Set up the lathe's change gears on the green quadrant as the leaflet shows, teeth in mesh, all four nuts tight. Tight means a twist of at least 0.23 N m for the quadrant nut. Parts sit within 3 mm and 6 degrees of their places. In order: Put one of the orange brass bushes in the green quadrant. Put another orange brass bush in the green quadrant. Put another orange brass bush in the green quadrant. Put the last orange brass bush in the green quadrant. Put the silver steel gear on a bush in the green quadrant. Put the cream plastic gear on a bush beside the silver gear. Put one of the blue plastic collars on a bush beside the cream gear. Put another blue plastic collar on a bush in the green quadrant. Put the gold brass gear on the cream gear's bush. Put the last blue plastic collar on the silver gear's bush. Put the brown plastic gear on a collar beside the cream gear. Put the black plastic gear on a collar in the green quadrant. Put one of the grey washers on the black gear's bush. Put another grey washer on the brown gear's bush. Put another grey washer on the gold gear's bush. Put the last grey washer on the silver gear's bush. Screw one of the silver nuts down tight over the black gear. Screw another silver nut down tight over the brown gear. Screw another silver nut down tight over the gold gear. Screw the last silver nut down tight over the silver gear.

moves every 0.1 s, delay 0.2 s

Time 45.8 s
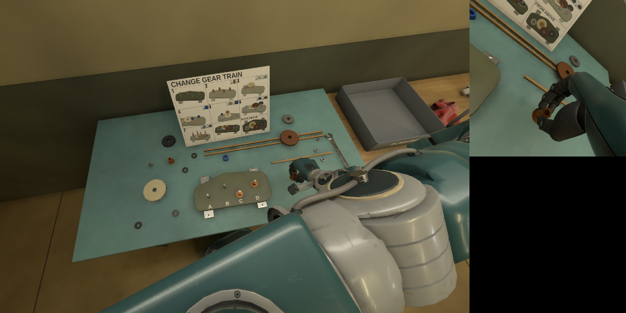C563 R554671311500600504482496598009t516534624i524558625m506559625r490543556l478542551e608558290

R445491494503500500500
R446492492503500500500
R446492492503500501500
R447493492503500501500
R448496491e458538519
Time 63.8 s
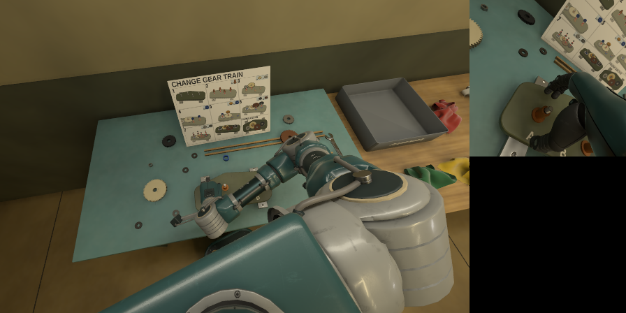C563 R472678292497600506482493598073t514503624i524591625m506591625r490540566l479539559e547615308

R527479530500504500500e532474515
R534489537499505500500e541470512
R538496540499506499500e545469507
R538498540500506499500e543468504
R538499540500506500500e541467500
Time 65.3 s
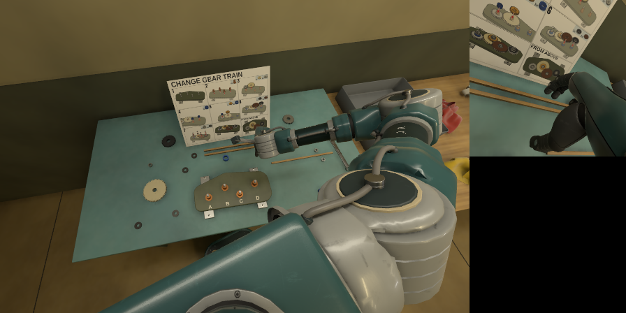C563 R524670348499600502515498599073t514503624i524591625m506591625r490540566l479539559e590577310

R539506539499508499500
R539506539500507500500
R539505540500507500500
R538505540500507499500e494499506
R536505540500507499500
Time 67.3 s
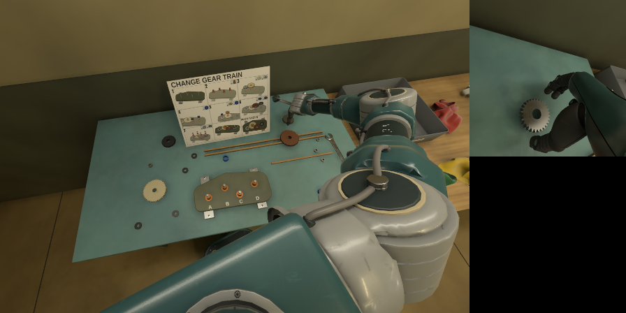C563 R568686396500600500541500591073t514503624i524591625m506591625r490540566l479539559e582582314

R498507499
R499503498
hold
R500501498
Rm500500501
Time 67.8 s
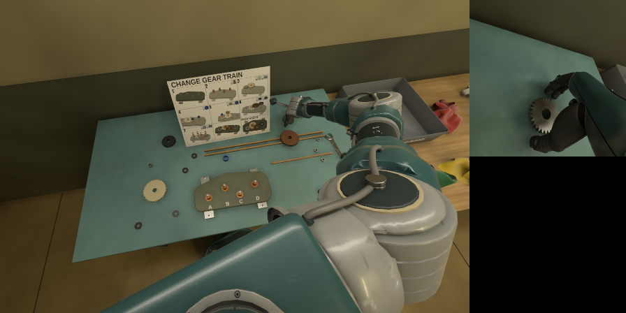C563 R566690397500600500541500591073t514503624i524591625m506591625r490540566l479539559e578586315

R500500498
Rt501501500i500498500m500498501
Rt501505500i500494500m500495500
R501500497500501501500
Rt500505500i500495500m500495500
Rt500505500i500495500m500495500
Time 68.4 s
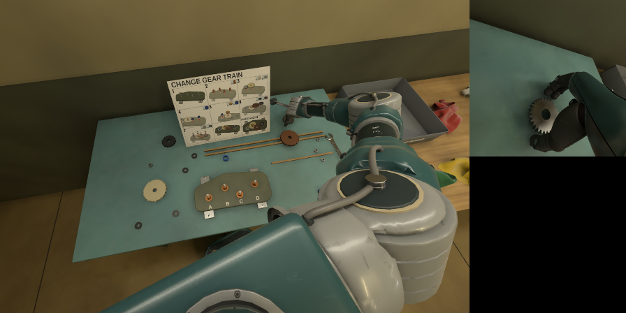C563 R567690397500600500541500591068t515505624i524587625m506589625r490540566l479539559e578586315

Ri500495500m500495500
Rt500505500i500495500m500495500
Ri500495500m500495500
Rt500505500i499500500m500495500
Rt500499500m500495500
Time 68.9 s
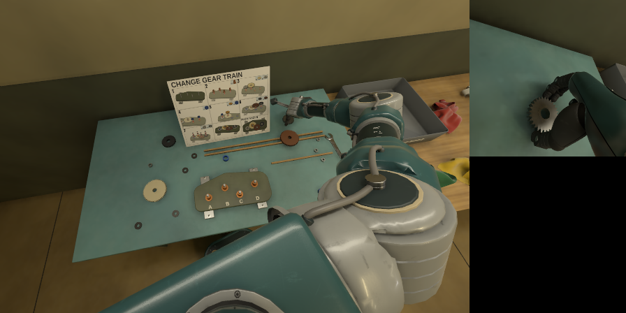C563 R567690397500600500542500591056t515510624i524581625m506582625r490540566l479539559e578586315

Rt500503500i499498500m500499500
Rt500512499i500493499m500496499r500500498l500500499
Rt501521498i500489499m500492499r500500497l501500497
Rt501523497i499489499m500491498r500500497
Rt502523496i499488498m499490498r500500497l501501497
Rm499489498r500500497
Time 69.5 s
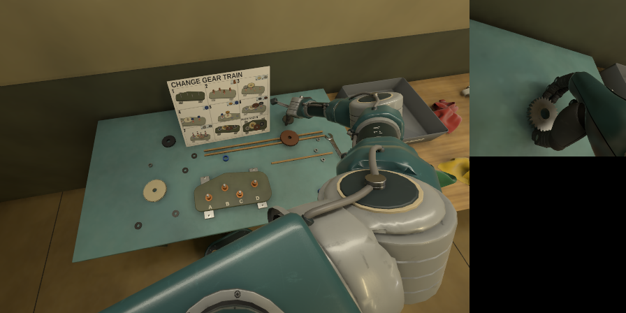C563 R567690397500600500542500591053t515512624i524580625m507580625r490540563l479539557e578586315

Ri499487498r500500497l500500498
Ri499488499r500500497l500500498
R500495498
R499488498m500490498r500501498l500501498
R495478495
R489470489500499500500
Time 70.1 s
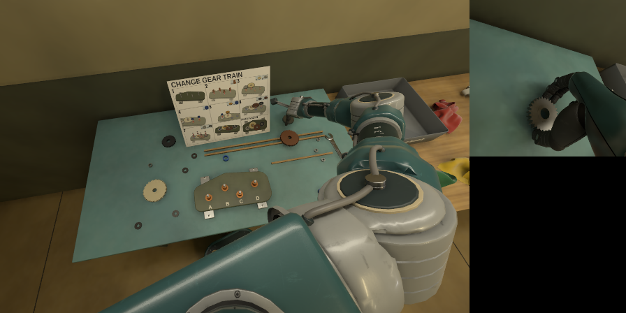C563 R567689396500600500542500591052t515513624i524579625m506580625r491540559l479540553e579586315

R480470476500497500500t501522497r499501499l500501499
R469476464501495500500
R462484458501494500500
R461488458501494500500r500501499e509492495
R461491457501493500500
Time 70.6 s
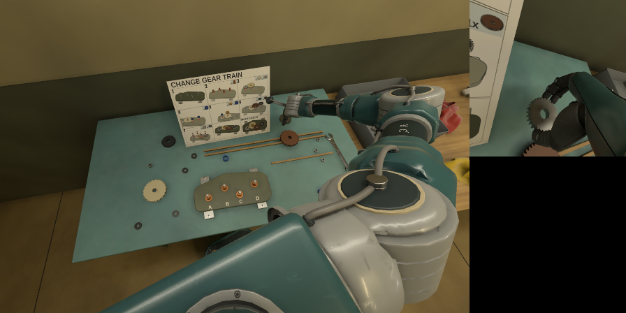C563 R557676386500600501537499593052t515512624i524579625m506580625r490542557l478542551e588577311

R460492457501493500500
R459493455501492500500
R459493454501492500500
R460492454501491500500
R461492455501491500500
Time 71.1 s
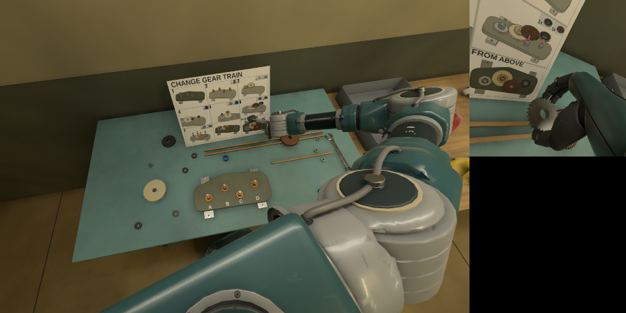C563 R537672364500600504525496597052t515512624i524579625m506580625r490542556l478542551e592576308

R461493457502491500500e492509504
R461494458502491500500e488512506
R460494458502491501500e486515506
R461494456501491500500
R461494456501491500500
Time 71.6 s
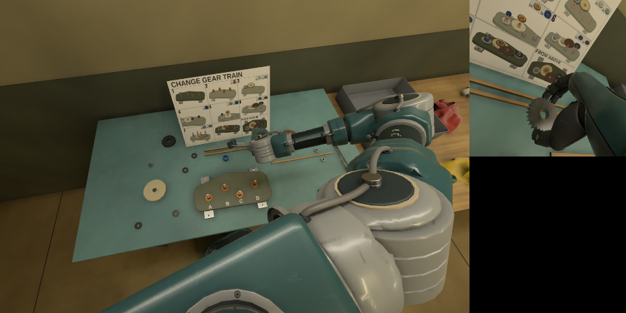C563 R516668342499600507509493599052t515512624i524579625m506580625r490542556l478542551e588581310

R460496456501492500500
R460497456501492500500e470526505
R460497455502492500500e466528504
R460497456502493500500e463530501
R460499455501493500500e461531497
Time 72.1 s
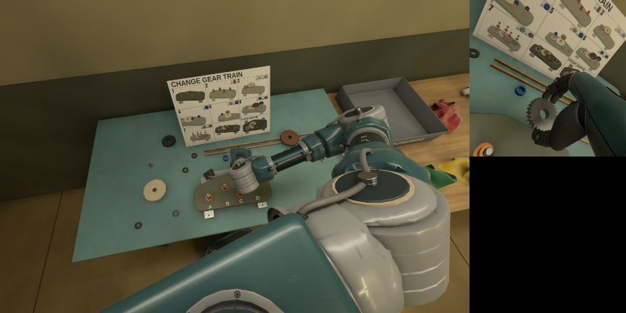C563 R496666320498600509494491599052t515512624i524579625m506580625r490542556l478542551e576594312

R461500455501494500500e458530494
R463502455501495500500e457530490
R469505463501496500500e464525489
R477509474e474518489
R487508487e486509493
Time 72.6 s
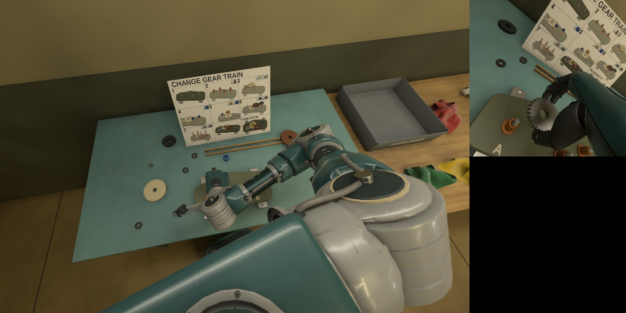C563 R476666297496599511483488598052t515512624i524579625m506580625r490542556l478542551e555610310

R495504494
hold
R500499499
hold
R499502499499499500500
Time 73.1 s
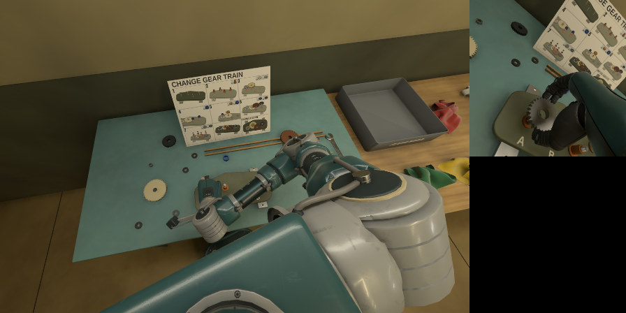C563 R472669292496599512482488598052t515512624i524579625m506580625r490542556l478542551e547616307

R499506499499499501500
R500508499
R501507498
R500505498
hold
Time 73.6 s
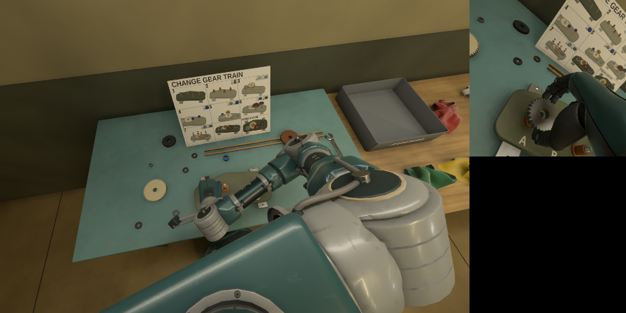C563 R472672292495599511482489598052t515512624i524579625m506580625r490542556l478542551e548616307

hold
hold
R499500498
R499503498499500500500
R499505498
R500504499
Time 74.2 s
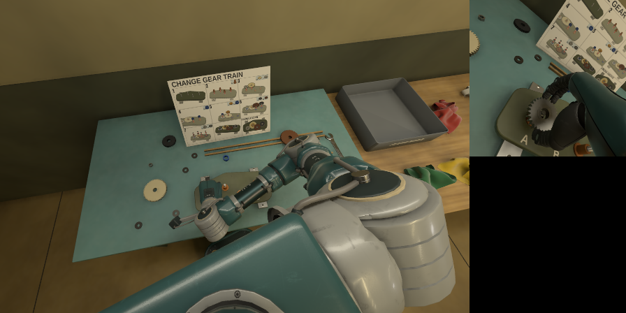C563 R472673292495599510482489598052t515512624i524579625m506580625r490542556l478542551e548616306

R499502499
R500501499
R500501499
R500501500
R499500501
R499500501
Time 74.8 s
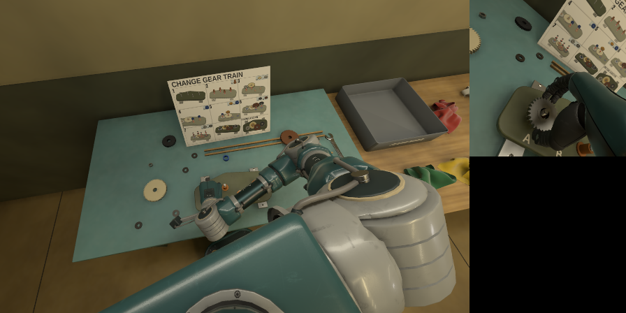C563 R472675292495599510482490598052t515512624i524579625m506580625r490542556l478542551e548616306

R499501501
R499500501
R499500501499500500500
R499499501496500499500
R499499501493500499500
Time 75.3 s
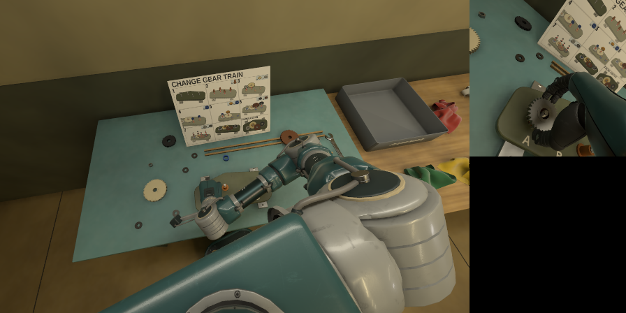C563 R472675293495599510482490598052t515512624i524579625m506580625r490542556l478542551e548616306

R499500501492500499500
R499500500493500499500
R499500498
R500500497
R500500497
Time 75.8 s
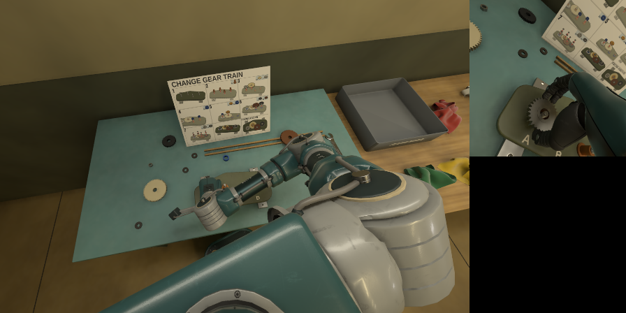C563 R471676294497600499482501598052t515512624i524579625m506579625r490542556l478542551e550615307

hold
hold
R499503498501500500500
R499507498
R499508498501500500500
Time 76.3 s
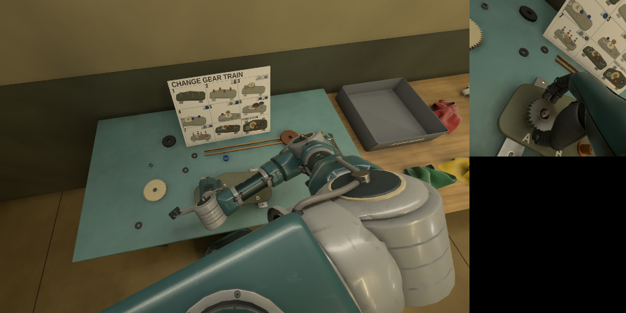C563 R472676293497600498482502598052t515512624i524579625m506579625r490542556l478542551e550615307

R500507499
R500507499
R499506499
R499503499
hold
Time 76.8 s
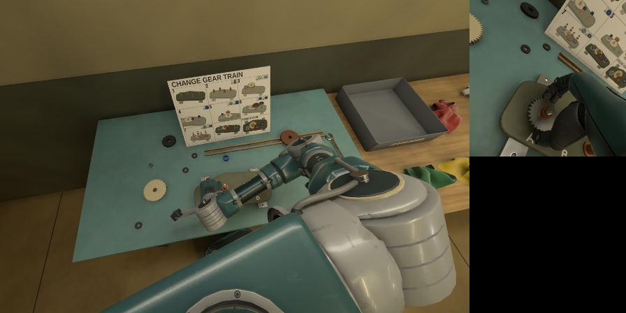C563 R472680293497600499482501598052t514512624i524579625m506579625r490542556l478542551e550616306

hold
R500500499t501518498i499491499m500493499
Rt500506500i500497500m500497500
Rt500499500i500501500m500501500
R499500499t500499500i500501500m500501500
Rt500499500i500502500m500502500
Rt500498500i500502500m500502500
Rt500495500i500506500m500505500r500499501l500499501
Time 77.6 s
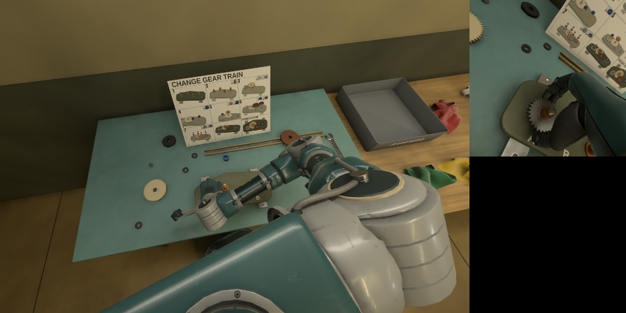C563 R471681293497600499482500598056t514510624i524580626m506581625r490542556l478542551e550616306

Rt501496500r500497503l500500503
Rt501499500r500499506l500499504
Rr500499504
Rm500501500r500500503l501497504
R500499498r500500502l501498503
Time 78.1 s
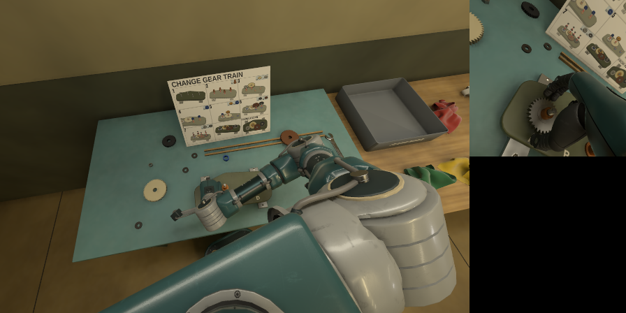C563 R471681293497600499482501598065t515506624i524586626m506586625r490540561l478541555e550616306

R500498498r500500502l501499503
R500493499r500500502
R500487499r500500502
R500480499r500500502l500500501e500494507
R500475499e499493508
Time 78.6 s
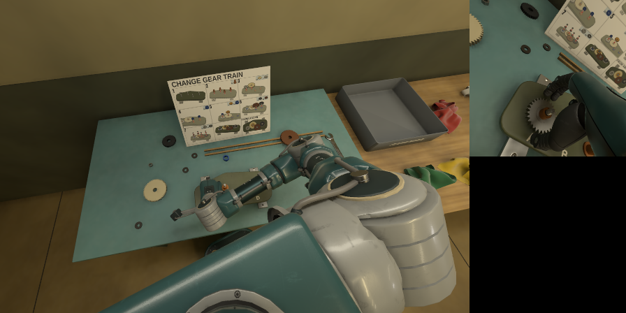C563 R471679293497600499482500598065t515506624i524586626m506587625r490540564l479539559e550616306

R499472498e499494508
R499474498e499495506
R499483499
hold
hold
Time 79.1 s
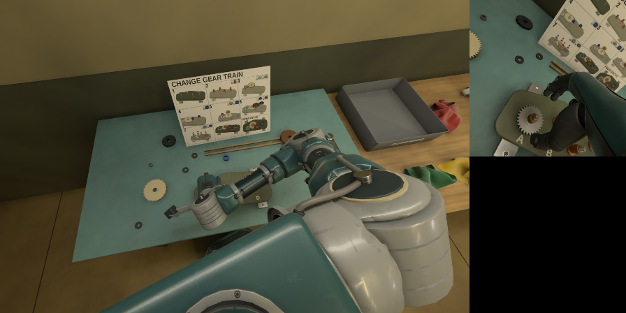C563 R472666293497600499482500598065t515507624i524586626m506587625r490540566l479539560e550613309

hold
hold
Rt499492500i497506500m498508500
Rt498493501m498509500
Rt498493500i498507499m498509500
Rt498492499i499506499m499509499
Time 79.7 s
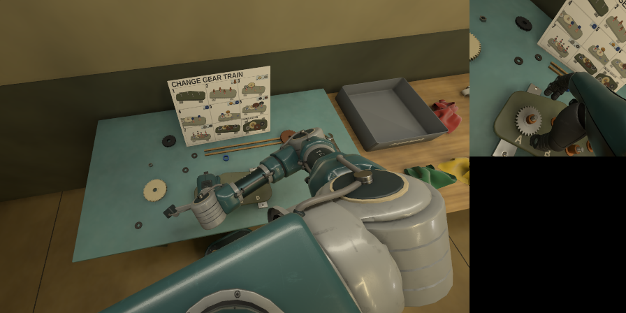C563 R471666293497600499482500598074t514502625i522590626m505591625r490540566l479539560e550613309

Rt498489498m500509499
Rt499490498m500508499
Rt499492497i500502500m500506499
Rm500504500
Ri500502500m500503500
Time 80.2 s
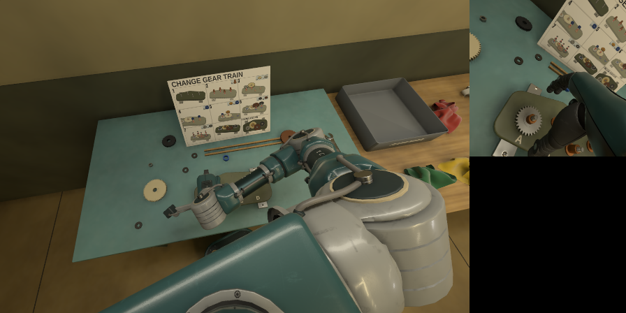C563 R471666293497600499482501598096t512488623i521597625m504605624r490540566l479539560e550613309

Rt500499500i500502500m500502501
Rt500501501m500502501
Rt500500501i500502500m500502500
R497500499i500502500
R486503501500499500500i500503500m500501500
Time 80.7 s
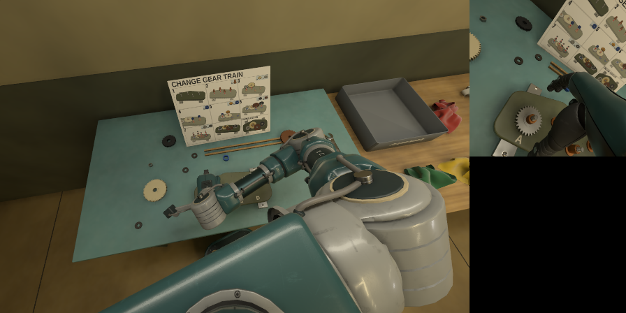C563 R471666293497600499482501598096t511485622i521601625m504610625r490540566l479539560e550613309

R472506504500498500500i500503499
R458509507501493500500i501505499
R449510509501487499500i501505499e465497507
R449510509501482499500e466492510
R452508507501481500500i500503499e470491510
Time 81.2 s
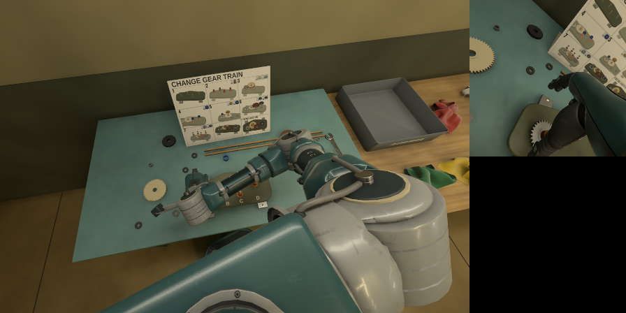C563 R458669296497600499475500597096t511485621i521607624m504611625r490540566l479539560e542614309

R457508506500481500500e474491508
R458508505500481500500e475491507
R458509505501480500500e474491505
R458510505501480500500e473491503
R456512506500481500500e470491500
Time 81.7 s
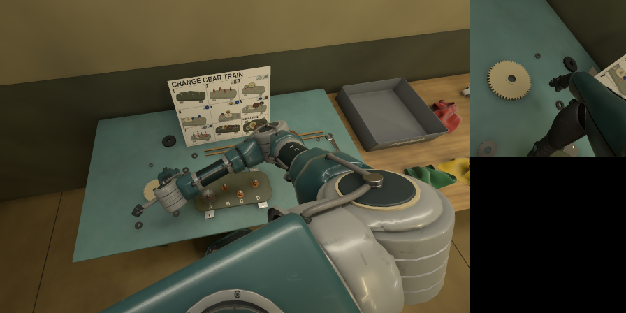C563 R435674300499600499444500583096t511485622i522611622m504611625r490540566l479539560e525610313

R455514507500483500500e467493497
R466519505501488500500e473498493
R480521503501494500500
R493516500
R499506499500499501500
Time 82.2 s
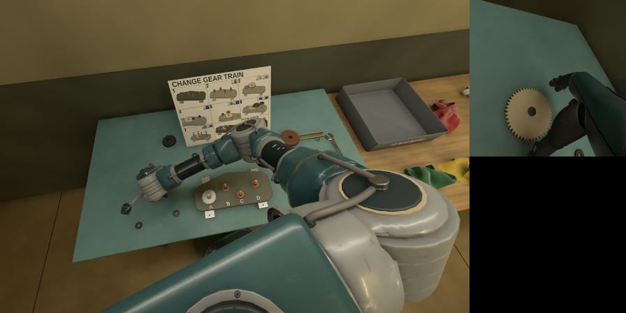C563 R415682303501600500423500564096t511485622i522611622m504611625r490540566l479539560e510607312

hold
hold
hold
hold
R499503498
R497508496
